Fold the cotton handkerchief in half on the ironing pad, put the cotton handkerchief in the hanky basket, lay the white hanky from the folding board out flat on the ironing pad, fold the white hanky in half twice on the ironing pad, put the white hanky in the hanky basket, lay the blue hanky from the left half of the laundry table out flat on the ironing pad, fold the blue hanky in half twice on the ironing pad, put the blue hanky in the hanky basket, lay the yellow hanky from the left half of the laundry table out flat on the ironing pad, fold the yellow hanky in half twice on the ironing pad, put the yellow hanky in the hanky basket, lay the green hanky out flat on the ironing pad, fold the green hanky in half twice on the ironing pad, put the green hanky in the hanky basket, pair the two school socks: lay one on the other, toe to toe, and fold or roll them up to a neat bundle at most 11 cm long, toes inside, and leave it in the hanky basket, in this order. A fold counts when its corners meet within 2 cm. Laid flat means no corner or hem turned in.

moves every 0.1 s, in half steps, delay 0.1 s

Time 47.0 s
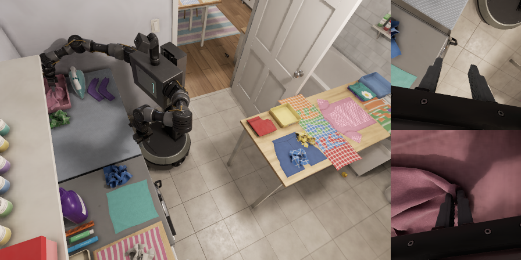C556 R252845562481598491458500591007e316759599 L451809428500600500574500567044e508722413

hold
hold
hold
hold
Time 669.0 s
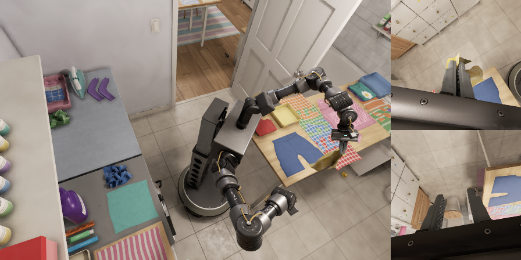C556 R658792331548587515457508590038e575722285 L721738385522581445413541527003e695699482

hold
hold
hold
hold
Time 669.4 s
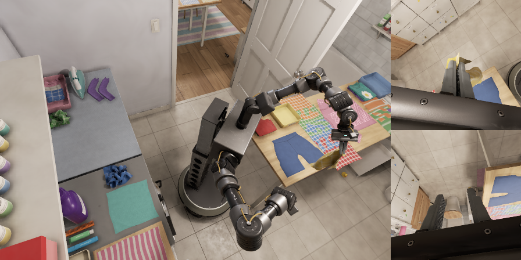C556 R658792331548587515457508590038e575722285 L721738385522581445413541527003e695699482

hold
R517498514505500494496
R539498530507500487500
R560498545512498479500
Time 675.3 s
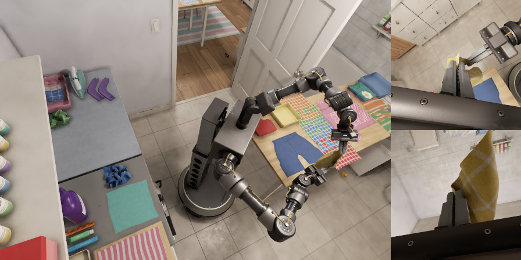C556 R723777380590509544456501590002e627762296 L721740386521580444413541527003e695700483

R491464491480494518500 L517528528485506508500
R491460487478494520500 L517532530483508508500
R489458487478494520500 L519530530485508508500
R490460485478494520500 L517532530485506508500
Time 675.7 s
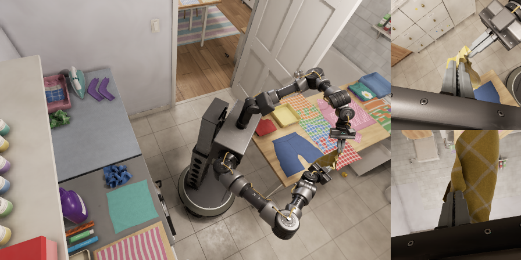C556 R721769378585526545452507587002e624745297 L724745391514575435412539527003e702709494

R490462485478494520500 L517530528485506508500
R489462487478492520500 L517532528485508508500
R487460487480492518500e483426528 L519530530485508508500
R489464487482494516500e485434529 L515528528485506508500
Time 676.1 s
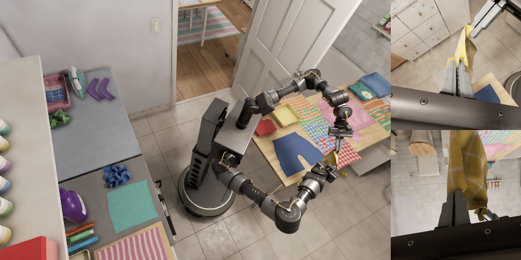C556 R719761375578544544446513583002e620728301 L728752397506569428411536527003e707720505

R489466487482496516500e487444527 L513524526487506507500
R491474491487496513500 L510518517489506505500
R495482493491498507500 L507514511494504503530
R496492496496498504500 L504508504
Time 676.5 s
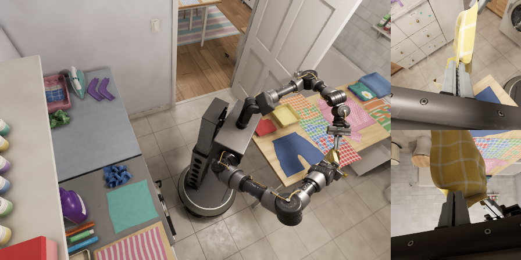C556 R717755373572556541442516580002e618717306 L731756402500562422410535528003e709729513

hold
hold
R500500500498500500500 L500500502
R500500500492494497500 L501500506498500502500
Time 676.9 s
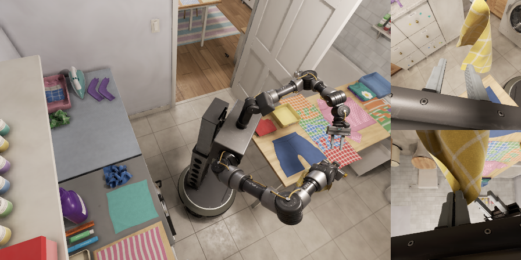C556 R717755373571557541441517579002e617716307 L731757402499562422410535528033e709731514

R500498500486488497500 L503502512496502504500
R498496498479482494500 L502502516495504506500
R496496496473478493500 L504502521495504506500
R496496496471476491500 L504504523493504507500
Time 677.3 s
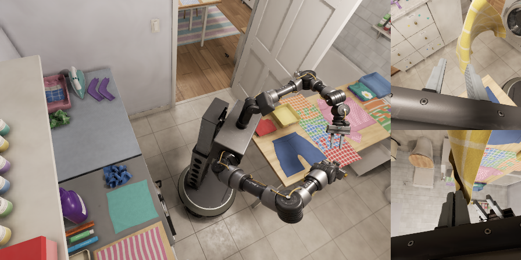C556 R717754372569560540435528571002e617714308 L732758404496560420410533529033e709732516

R496496496471474491500 L504504523493504507500
R496496496471474491500 L504502523493506507500e494512521
R497494494471476493500 L504502523493506507500
R496494496471476493500 L504502521495504508500
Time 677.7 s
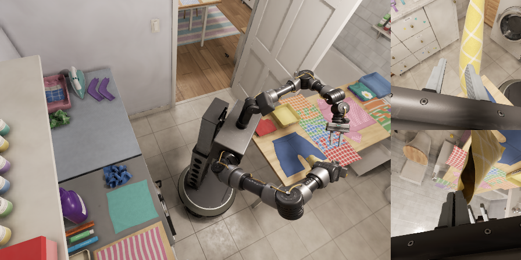C556 R716754371566564540426545550002e617711310 L733758409491556417409529530033e708736521

R496494496469474491500e494472521 L504502521495504508500
R496496496469474491500 L504504523493504505500
R497496494471476491500 L504506523493504507500
R497496494471476493500 L502506520493506507500
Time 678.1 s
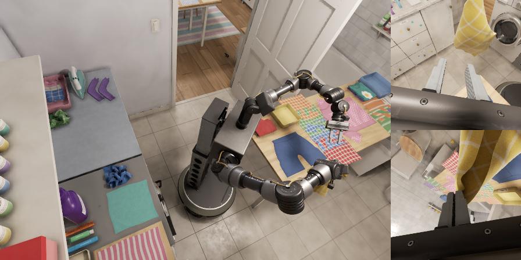C556 R716752370563569537422558525002e616706315 L734759414486552416409526532033e707739525

R497494494471474491500 L502506518495506508500
R497496494471474491500 L500510514495504508500
R497496494471474491500 L499514510495504510500
R498496496473474491500 L495520506495506510500
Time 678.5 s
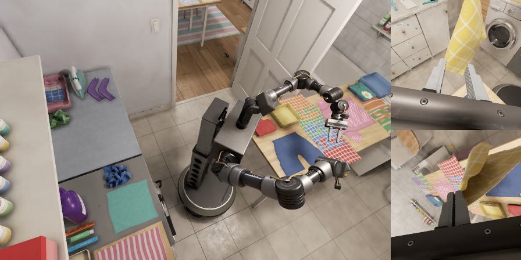C556 R715751369560573533424565494002e615701319 L734761417479547414409522534033e707744528

R498496496475472489500 L495522506493506507500
R498496496475472489500 L496522502495504508500
R497498494475472489500 L494522499495504508500
R496498496477470489500e493488509 L492520497495504508500
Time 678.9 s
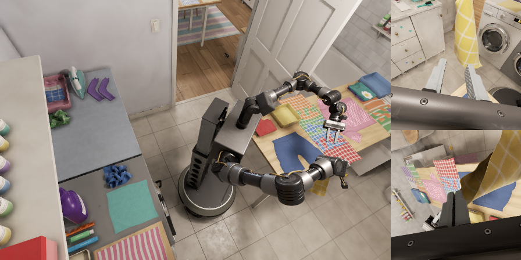C556 R715751368559574531432567470002e614699321 L733765418474543413409518536033e707747529

R498498496479472490500 L492520497495504508500
R500498498487482493500 L496512500497502506500
L498506500
hold
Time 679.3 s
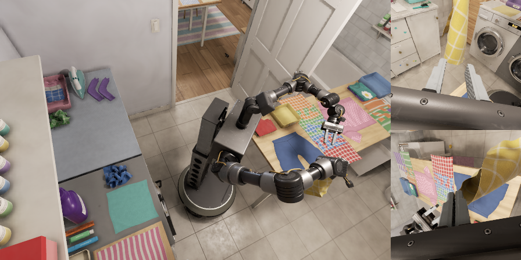C556 R715751368559575531442566452002e613698322 L732769418470539413409515538033e708751529

hold
hold
hold
hold
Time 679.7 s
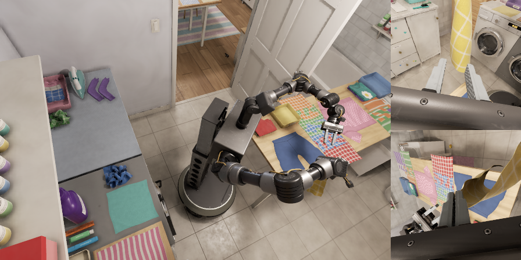C556 R714751368559575532442566452002e613698322 L732769418471539413409515538033e708751529

R498500500490488495500 L498508500498502502500
R496500498483474490500 L494516497497504506500
R496498498477468487500 L494522497497504508500
R498498496477470487500 L494522497495504508496
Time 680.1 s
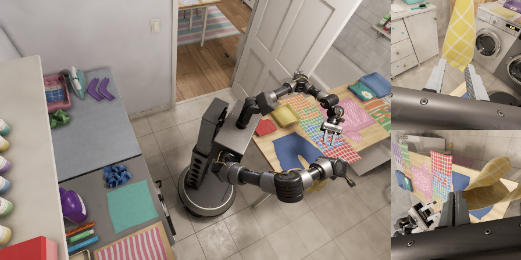C556 R714751367558575532451564441002e612697322 L732771417468538413409513539033e708752529

R498498496477468487500 L494524497495504508500
R498498498479468490500 L494522497495504508500
R498498496479470490500 L494522497497504508500
R498500496477470487500e495490511 L492522497495504508500
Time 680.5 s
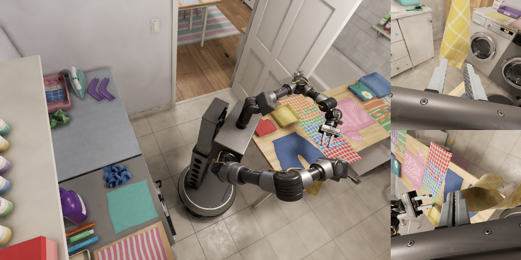C556 R714750367557575533474555421002e611696324 L730776417463533413410509542029e709757528

R496500496477468487500 L492522497495504508500
R496498498477468487500 L494522497495504508500
R498498498479468488500 L494520497497504508500
R498500496479470488500e500502498 L492522497497504508500
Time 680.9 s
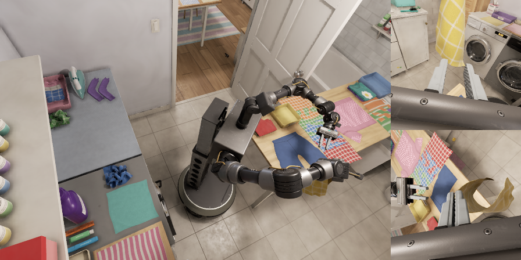C556 R713750366556576534495544410002e611694325 L729780416459528413410506544029e710760528

R498500496479470488500 L492522495495504508500
R498500496479470488500 L493522493495504508500
R498498498477470487500e500498500 L493520493495504508500
R498498498477468487500 L493520493495504506500
